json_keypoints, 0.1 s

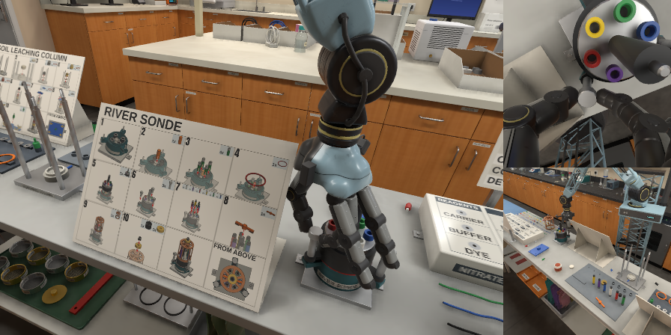R 400 -506 130, 0 0 -100, -69 -72 0, 20, tips 0 -22 176, 30 120 161, 0 20 178, -30 116 164. Base. Camera 3 -413 480, 86 6 -51, 11 -99 6
{"arm": {"points": [400.3, -505.6, 249.8, 413.8, -491.4, 129.7, 386.3, -519.9, 129.8], "thumb": [0.0, -22.4, 175.5], "index": [30.3, 120.2, 160.9], "middle": [0.0, 20.4, 177.7], "ring": [-30.3, 116.0, 164.4]}, "base": [0.0, 0.0, 0.000]}

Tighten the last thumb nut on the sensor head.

{"arm": {"points": [400.4, -505.8, 249.6, 409.6, -498.0, 129.6, 390.6, -513.6, 129.6], "thumb": [0.0, -9.8, 170.7], "index": [30.3, 112.5, 166.7], "middle": [0.0, 0.3, 170.1], "ring": [-30.3, 110.9, 168.4]}}
